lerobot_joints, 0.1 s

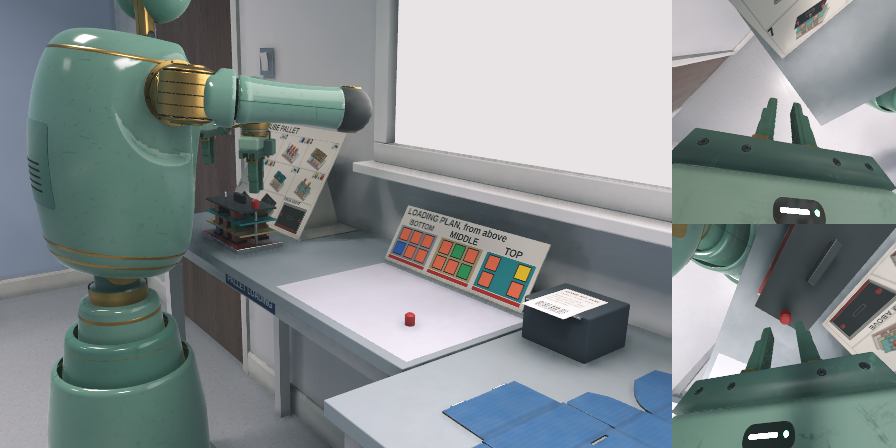R joints 95 22 -88 130 123 -114 11, 325 -47 156, -1 0 -100, 70 71 0, 31. L joints 96 84 -88 121 121 -105 20, 402 401 156, 1 0 -100, -77 -64 -1, 20. Torso joints 255. Base. Camera -352 -1349 441, 55 79 -25, 82 -57 0
{"right_j1.pos": 95.0, "right_j2.pos": 21.7, "right_j3.pos": -88.5, "right_j4.pos": 130.3, "right_j5.pos": 122.9, "right_j6.pos": -114.0, "right_j7.pos": 10.7, "right_grip.pos": 28, "left_j1.pos": 95.6, "left_j2.pos": 84.0, "left_j3.pos": -87.7, "left_j4.pos": 120.5, "left_j5.pos": 120.7, "left_j6.pos": -105.1, "left_j7.pos": 19.7, "left_grip.pos": 18, "t1.pos": 255.2, "forward.pos": 0.0, "left.pos": 0.0, "turn_left.pos": 0.0}

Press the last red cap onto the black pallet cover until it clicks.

{"right_j1.pos": 95.7, "right_j2.pos": 29.6, "right_j3.pos": -86.9, "right_j4.pos": 132.3, "right_j5.pos": 126.2, "right_j6.pos": -114.4, "right_j7.pos": 5.0, "right_grip.pos": 28, "left_j1.pos": 95.7, "left_j2.pos": 84.0, "left_j3.pos": -87.7, "left_j4.pos": 120.6, "left_j5.pos": 120.7, "left_j6.pos": -105.1, "left_j7.pos": 19.8, "left_grip.pos": 18, "t1.pos": 255.1, "forward.pos": 0.1, "left.pos": 0.0, "turn_left.pos": 0.0}
